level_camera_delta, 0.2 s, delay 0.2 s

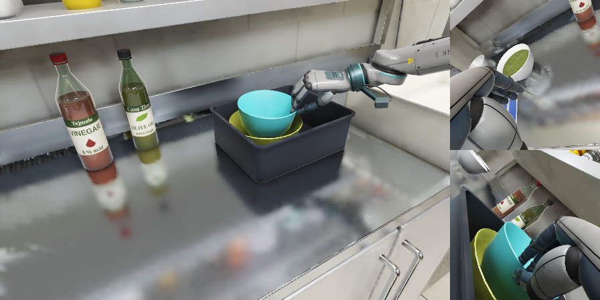R 168 315 639, -51 83 24, -86 -51 -5, 0, tips 16 44 120, 21 59 122, 4 52 123, -12 51 118, -28 55 107. L -231 163 76, 0 100 0, 80 0 -60, 93, tips 15 10 122, 21 -103 119, 4 -105 123, -13 -106 119, -28 -102 98. Camera 442, -3 56 83, 100 5 0

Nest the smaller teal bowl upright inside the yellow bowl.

R498520500494501496500t492519490i499486495m501484491r501497499l500501500 L500500500
